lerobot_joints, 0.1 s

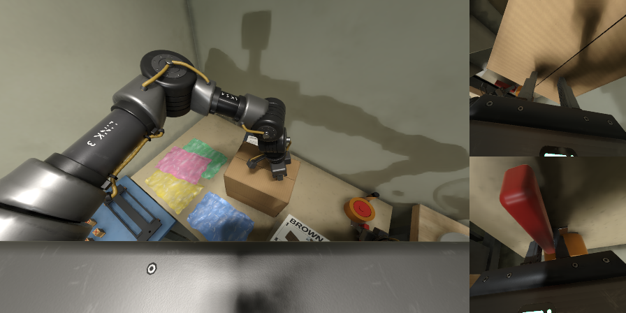R joints 27 76 -121 103 41 -39 -78, 237 -572 23, 50 -25 -83, 45 89 0, 22. L joints 93 -15 -110 89 -52 -2 106, 411 -172 243, 1 -31 -95, 100 3 0, 40. Torso joints 900. Base. Head 0 56. Camera 120 0 784, 56 0 -83, 0 -100 0
{"right_j1.pos": 26.9, "right_j2.pos": 75.9, "right_j3.pos": -120.8, "right_j4.pos": 103.0, "right_j5.pos": 41.1, "right_j6.pos": -38.7, "right_j7.pos": -78.4, "right_grip.pos": 20, "left_j1.pos": 93.0, "left_j2.pos": -14.7, "left_j3.pos": -109.6, "left_j4.pos": 89.0, "left_j5.pos": -52.3, "left_j6.pos": -1.7, "left_j7.pos": 105.7, "left_grip.pos": 37, "t1.pos": 899.9, "forward.pos": 0.0, "left.pos": 0.0, "turn_left.pos": 0.0, "pan.pos": 0.1, "tilt.pos": 56.0}

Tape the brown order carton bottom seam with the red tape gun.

{"right_j1.pos": 29.3, "right_j2.pos": 82.9, "right_j3.pos": -119.4, "right_j4.pos": 113.3, "right_j5.pos": 39.1, "right_j6.pos": -40.4, "right_j7.pos": -82.9, "right_grip.pos": 0, "left_j1.pos": 92.6, "left_j2.pos": -14.7, "left_j3.pos": -109.9, "left_j4.pos": 88.9, "left_j5.pos": -52.2, "left_j6.pos": -1.8, "left_j7.pos": 105.7, "left_grip.pos": 37, "t1.pos": 899.7, "forward.pos": 0.0, "left.pos": 0.0, "turn_left.pos": 0.0, "pan.pos": 0.2, "tilt.pos": 56.0}
